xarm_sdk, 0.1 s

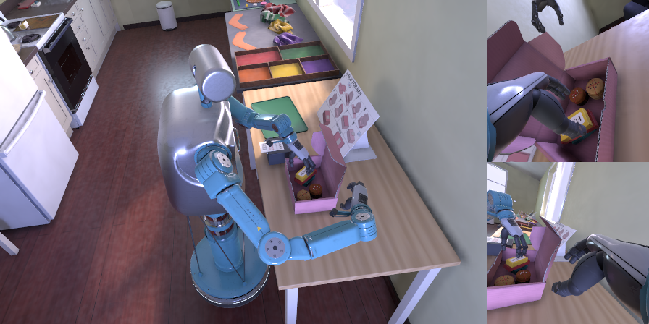R 507 -254 218, -12 61 -79, 61 67 42, 57, tips 15 11 124, 21 82 126, 4 83 125. L 404 14 118, 3 -5 -100, -67 74 -6, 73, tips 15 -3 125, 21 -91 126, 4 -90 126. Base. Camera 133 -968 1166, 2 72 -70, 99 -11 -9
right.set_servo_cartesian([507.0, -253.7, 217.9, 151.7, -26.8, 151.3])
right.set_gripper_position(502)
right.move_thumb(15.0, 11.0, 124.3)
right.move_index(21.3, 82.5, 125.5)
right.move_middle(3.9, 82.9, 125.0)
left.set_servo_cartesian([403.8, 14.0, 117.7, -176.6, -0.4, -137.7])
left.set_gripper_position(644)
left.move_thumb(15.0, -3.0, 124.6)
left.move_index(21.2, -91.2, 125.7)
left.move_middle(3.6, -90.3, 125.6)
base.move(0.0, 0.0, 0.0)

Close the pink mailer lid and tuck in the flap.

right.set_servo_cartesian([507.2, -253.6, 217.7, 151.8, -26.8, 151.3])
right.move_thumb(15.1, 11.1, 124.3)
right.move_index(21.4, 82.6, 125.5)
right.move_middle(3.9, 82.8, 125.0)
left.set_servo_cartesian([403.7, 78.9, 127.3, -173.4, -2.0, -138.0])
left.set_gripper_position(471)
left.move_thumb(14.9, -13.4, 124.6)
left.move_index(21.2, -80.6, 125.7)
left.move_middle(3.6, -81.8, 125.6)
base.move(0.0, -0.1, 0.0)
